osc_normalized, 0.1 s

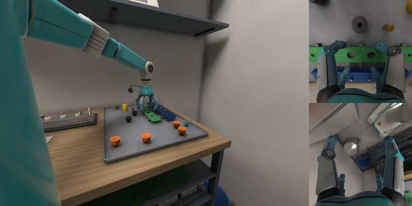R 448 -181 1046, 0 0 -100, 0 100 0, 126, tips 0 -73 123, 72 0 123, 0 72 123, -72 0 123. L 512 587 919, 0 0 -100, -47 88 0, 84, tips 0 49 123, 49 0 123, 0 -48 123, -48 0 123. Base. Head 50 15. Camera 137 72 1119, 62 74 -26, 77 -64 0

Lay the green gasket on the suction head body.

[0.000, 0.000, 0.000, 0.000, 0.000, 0.000, -1.00, 0.000, 0.000, 0.000, 0.000, 0.000, 0.000, 0.000, 0.000, 0.000, 0.000, 0.000, 0.000, -0.003, -0.001, -0.025, 0.000, 0.000, 0.000, -0.35, 0.000, 0.007, 0.000, 0.009, 0.000, 0.000, 0.000, -0.011, 0.000, -0.011, 0.000, 0.000, 0.000, 0.000, 0.000, 0.000, 0.000]
